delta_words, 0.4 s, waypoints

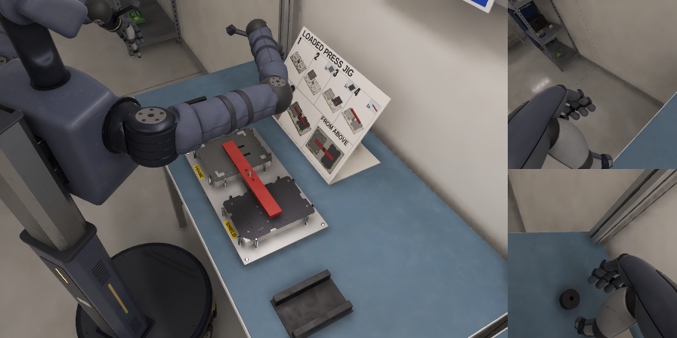R 30 804 1202, -1 100 0, 40 0 92, 53, tips 15 13 124, 21 80 126, 4 81 125, -13 81 122, -27 83 109. L -405 719 1207, 26 97 3, 12 0 -99, 68, tips 15 -5 125, 21 -87 125, 4 -88 125, -12 -89 122, -27 -89 109. Base. Camera 897, -1 75 66, 100 1 0

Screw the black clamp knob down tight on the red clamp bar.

R right 10 down 1 away 4 cw 1 tipright 1 open 1t500500500i500499500m500500500r500500500l500500500 L right 0 close 1t501499500i500500500m500500500r500500500l499498499 B500500500
